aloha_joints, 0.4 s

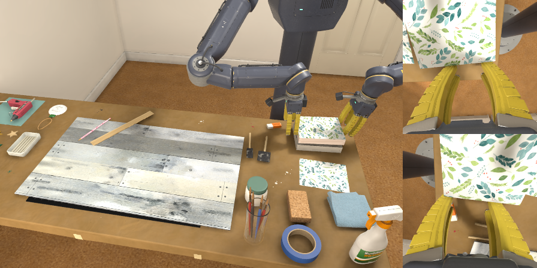R joints 48 41 -81 124 89 -105 37, 387 -147 791, -3 9 -100, 97 -24 -5, 71. L joints 59 32 -89 111 93 -90 3, 438 63 795, -9 -19 -98, -97 24 4, 49. Camera 1334 -637 1607, -76 10 -65, 14 99 -1
[1.021, 0.551, -1.547, 1.945, 1.630, -1.573, 0.049, 0.44, 0.835, 0.712, -1.408, 2.165, 1.550, -1.826, 0.642, 0.64]

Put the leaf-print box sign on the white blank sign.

[0.999, 0.539, -1.547, 1.926, 1.607, -1.552, 0.036, 0.44, 0.813, 0.703, -1.404, 2.146, 1.516, -1.802, 0.620, 0.64]
